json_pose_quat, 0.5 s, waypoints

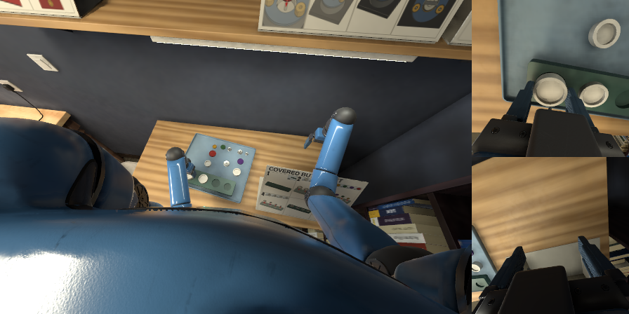R 575 -277 211, 0 0 -100, 0 -100 0, 94. L 334 350 58, 0 0 -100, -5 -100 0, 57. Base. Camera 91 16 892, 44 11 -89, 25 -97 0
{"right": {"position": [0.575, -0.277, 0.211], "rotation": [0.000, 1.000, 0.000, 0.000], "gripper": 0.094}, "left": {"position": [0.334, 0.350, 0.058], "rotation": [0.001, -1.000, 0.026, -0.001], "gripper": 0.057}, "base": [0.000, 0.000, 0.000]}

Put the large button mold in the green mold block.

{"left": {"position": [0.332, 0.349, 0.047], "gripper": 0.051}}
